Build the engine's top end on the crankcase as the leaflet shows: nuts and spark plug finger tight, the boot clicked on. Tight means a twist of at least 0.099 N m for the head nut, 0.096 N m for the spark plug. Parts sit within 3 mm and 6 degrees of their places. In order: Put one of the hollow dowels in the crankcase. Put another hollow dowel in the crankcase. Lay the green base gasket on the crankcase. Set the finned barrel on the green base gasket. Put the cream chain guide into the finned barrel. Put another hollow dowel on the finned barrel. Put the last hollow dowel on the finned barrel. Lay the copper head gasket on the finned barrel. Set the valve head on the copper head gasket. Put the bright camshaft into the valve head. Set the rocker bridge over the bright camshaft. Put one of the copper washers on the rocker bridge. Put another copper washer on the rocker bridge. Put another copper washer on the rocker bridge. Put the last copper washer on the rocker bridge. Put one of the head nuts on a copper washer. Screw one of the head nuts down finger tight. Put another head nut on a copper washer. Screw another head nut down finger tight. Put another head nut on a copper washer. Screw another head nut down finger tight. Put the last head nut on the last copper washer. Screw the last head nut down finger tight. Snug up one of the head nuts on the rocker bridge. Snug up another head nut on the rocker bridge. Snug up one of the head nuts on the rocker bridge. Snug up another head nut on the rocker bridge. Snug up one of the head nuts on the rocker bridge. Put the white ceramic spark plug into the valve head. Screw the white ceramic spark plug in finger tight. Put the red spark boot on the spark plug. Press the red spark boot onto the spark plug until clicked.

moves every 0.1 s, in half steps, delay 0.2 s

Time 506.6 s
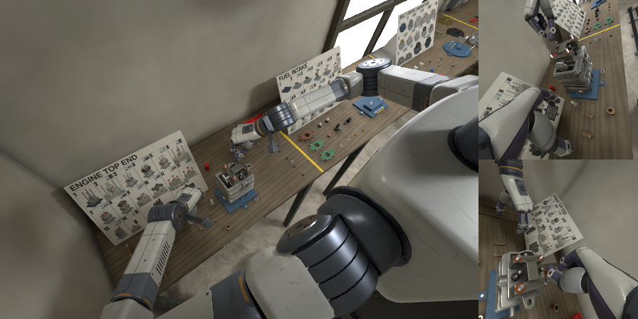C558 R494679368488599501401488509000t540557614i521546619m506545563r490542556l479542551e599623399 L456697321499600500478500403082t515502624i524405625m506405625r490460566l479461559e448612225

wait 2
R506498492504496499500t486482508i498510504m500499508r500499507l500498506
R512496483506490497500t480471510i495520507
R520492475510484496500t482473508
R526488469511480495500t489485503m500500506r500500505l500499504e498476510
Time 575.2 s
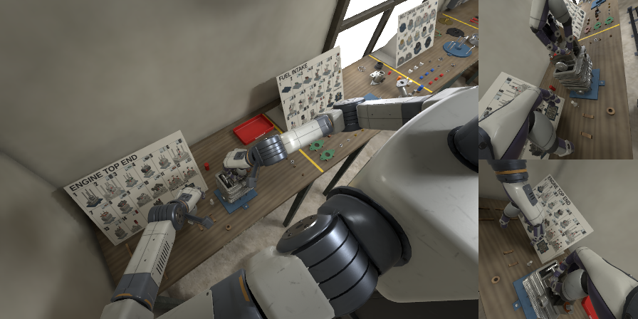C558 R490683345499600499409500542001t515536624i517558625m507545563r490543556l478542551e584643379 L456697321499600500478500403082t515502624i524405625m506405625r490460566l478461559e448612225

Rt506517494i501487495
R496498498500506500500
R496498498500534500500
R496500498501564499500
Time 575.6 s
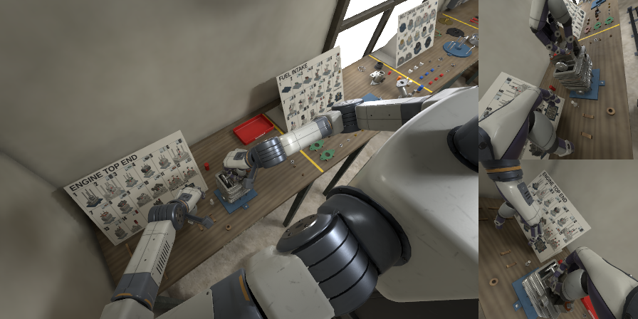C558 R490683345500600500411500545001t516536624i517558625m507545563r490543556l478542551e583644378 L456697321499600500478500403082t515502624i524405625m506405625r490460566l478461559e448612225

R497500497500584497500e449524432
R497498497500582497500e442504448
R496498498501556499500t503518493e455492474
hold
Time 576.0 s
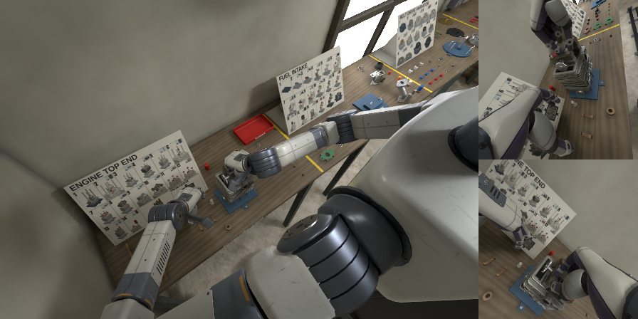C558 R490683345499600500430500572001t517535625i516558625m507545563r490543556l478542551e578648370 L456697321499600500478500403082t515502624i524405625m506405625r490460566l478461559e448612225

hold
hold
Rt504517494i502488495
Rt502508498i501494498
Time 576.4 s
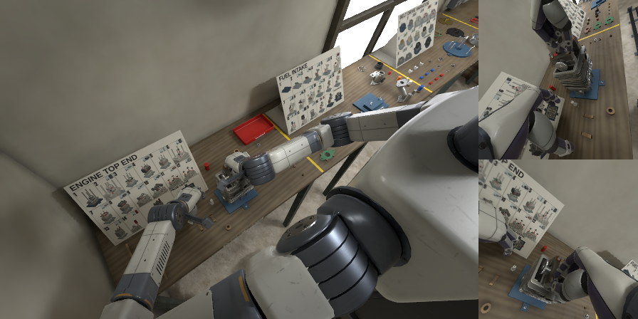C558 R490683345499600500450499586001t516536624i516558625m507545563r490543556l478542551e573647367 L456697321499600500478500403082t515502624i524405625m506405625r490460566l478461559e448612225

Rt500499500i500501500
Rt500498500i500502500
Rt500496500i499504500
Rt500493499i499507500m500499503r500498502l500499502
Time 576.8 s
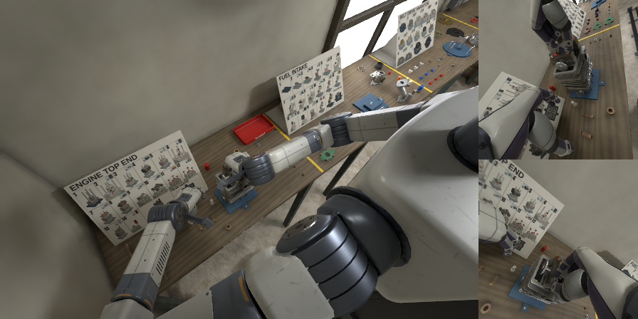C558 R489683345499600500450499586003t515534625i516559625m507545563r490543556l478542551e573647367 L456697321499600500478500403082t515502624i524405625m506405625r490460566l478461559e448612225

Ri499505500m500500504r500499504l500499503
Rt500496500m500497506r500498507l501498506
Rt500499500i500501500m500499507l500500504
R501500499500488500500m499500504r500500504l500500502
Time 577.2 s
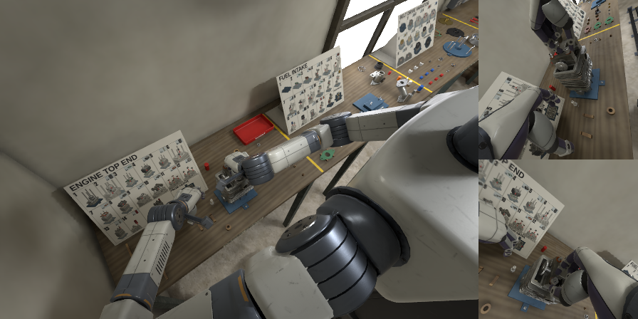C558 R489683345500600500450499586013t515527624i515565625m507544566r490542559l478540553e572647367 L456697321500600500478500403082t515502624i524405625m506405625r490460566l478461559e448612225

R501500499500468500500t500501500m499501504r500500502l500500502
R503500500499440499500r500500502
R504498502499414499500e548466573
R503498503500398500500m500501502r500499501l500500502e552452586
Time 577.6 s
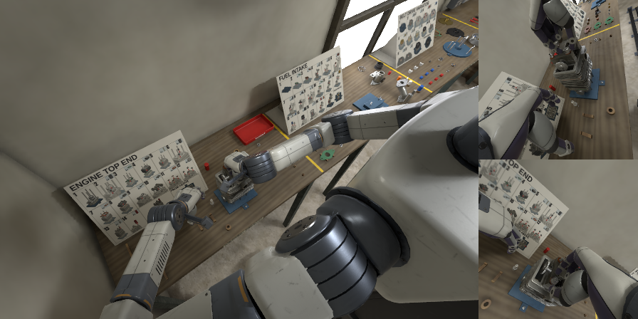C558 R489683345500600501439499579013t515527624i515566625m506543572r490541564l478540557e574646369 L456697321500600500478500403082t515502624i524405625m506405625r490460566l478461559e448612225

R501498501499390501500r500499501e548442585
R500500500497388500500l501499501e537436576
R500498500497388500500e523426567
R499498501499394501500
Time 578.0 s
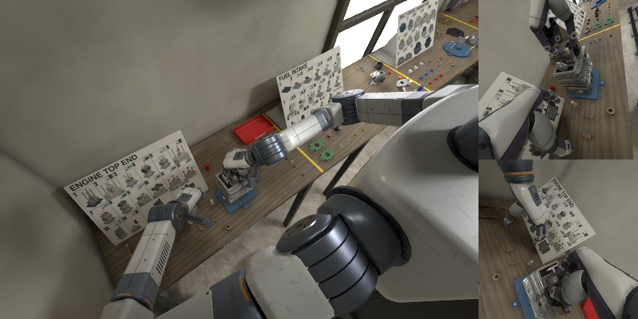C558 R490683345500600501403500525013t515527624i515566625m506544574r490540566l478540559e582639383 L456697321500600500478500403082t515502624i524405625m506405625r490460566l478461559e448612225

R497498500499400501500
R497500500499408501500
R497500500497410500500
R499500501497412500500
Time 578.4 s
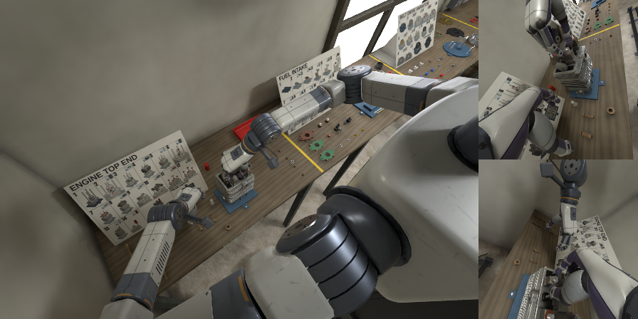C558 R490683345500600501406501466013t515527624i515566625m506544574r490540566l479539559e583625394 L456697321499600500478500403082t515502624i524405625m506405625r490460566l478461559e448612225

R499500501497420500500
R499498499499432501500
R500500497499454501500
R500500500500478500500
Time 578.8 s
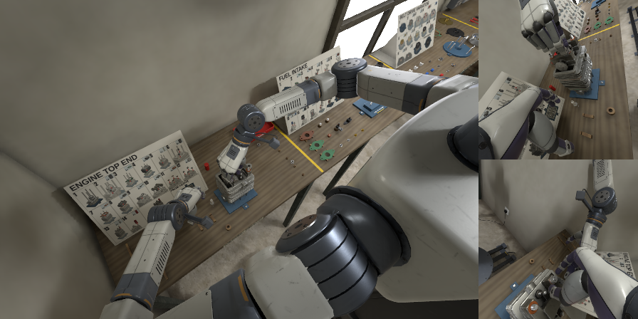C558 R490683345500600500443500418013t515527624i515566625m506544574r490540566l479539559e577619394 L456697321500600500478500403082t515502624i524405625m506405625r490460566l478461559e448612225

hold
hold
hold
Rt500504500i500497500
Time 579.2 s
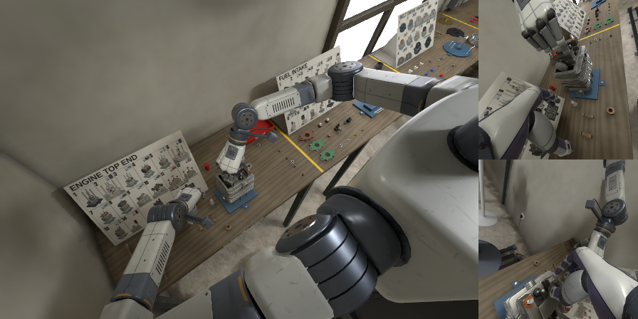C558 R489683345500600500456500410013t515527624i515566625m506544574r490540566l479539559e574620392 L456697321500600500478500403082t515502624i524405625m506405625r490460566l478461559e448612225

hold
Rt500504500i500496500
Rt500504500i500496500
Ri500496500
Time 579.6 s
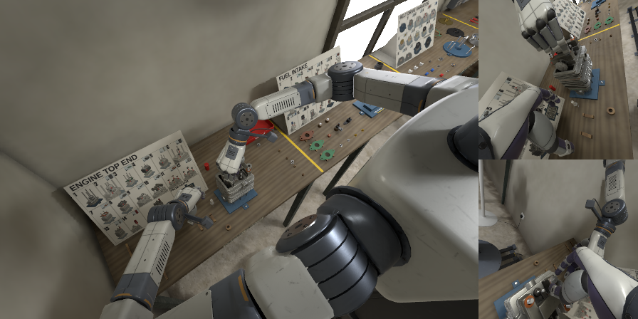C558 R489683345500600500456500410008t515531624i515564625m506544574r490540566l479539559e574620392 L456697321500600500478500403082t515502624i524405625m506405625r490460566l478461559e448612225

Rt499504500i500496500
Rt500504500i501496500
Rt500502500i500501500
Rt501504498i501495498m500500499
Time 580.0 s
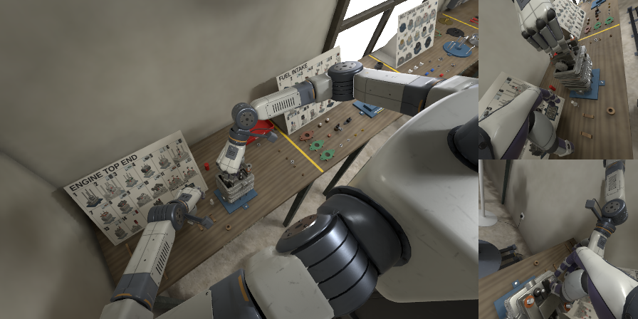C558 R490683345500600500456500410003t515534624i516560625m506544574r490540566l479539559e574620392 L456697321500600500478500403082t515502624i524405625m506405625r490460566l478461559e448612225

R500500500t501511496i501489496m500500497r500500498l500501498
Rt502516494i503483494r500500497l500500497
Rm500500497
R500498500500504500500m500500497r500500497l501500498
R501500499500516500500m500500497r500500497l501501498
R501500499500534500500m500500497l501501498
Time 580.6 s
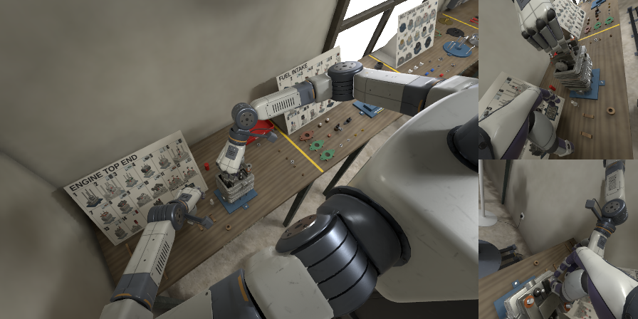C558 R489683345500600500456500410000t515536624i517558625m506544571r490540563l479539557e574620392 L456697321500600500478500403082t515502624i524405625m506405625r490460566l478461559e448612225

R503502500500556500500i501486494m500500497r500500497l500500498
R501500499500566500500
R500500500500560500500m500500497r500501497l500500498
R499500499500544500500
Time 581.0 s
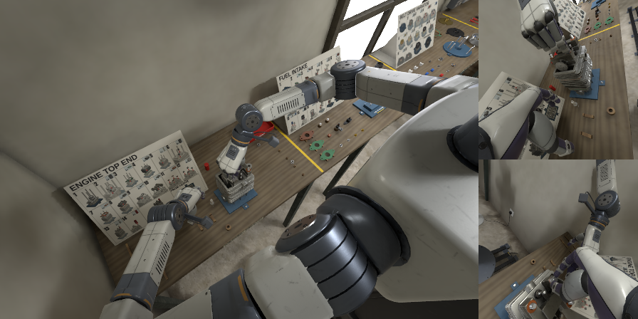C558 R489683345500600500444500417000t515536624i517558625m506544568r491540560l480540555e577619394 L456697321500600500478500403082t515502624i524405625m506405625r490460566l478461559e448612225

R499500499499524501500
Rt505515495m500501498r499501499l500501499
R500500500500502500500
hold
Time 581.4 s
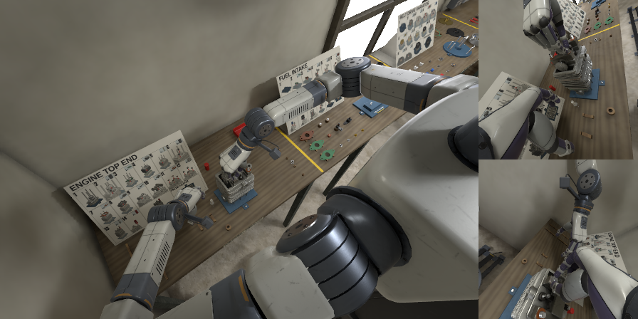C558 R490683345500600500418500443001t513535624i516558624m506544565r491541557l479540552e581619395 L456697321500600500478500403082t515502624i524405625m506405625r490460566l478461559e448612225

Rt505516494i502487495m500500499r500501499l500501499
R499500499500502500500
R499500499500524500500e513528493
R500502497500556500500e530572474
